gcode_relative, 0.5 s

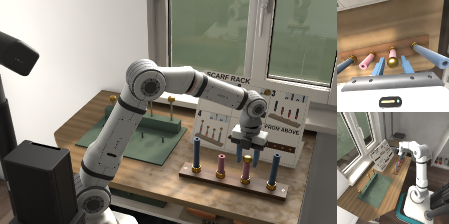R 396 -417 110, 1 0 -100, -14 -99 0, 45. Base. Camera -860 -609 1038, 81 31 -51, 35 -94 -1

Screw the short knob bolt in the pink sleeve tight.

G91 G1 X0.2 Y0.1 Z0.0 A0.0 B0.0 C33.6 S45.4
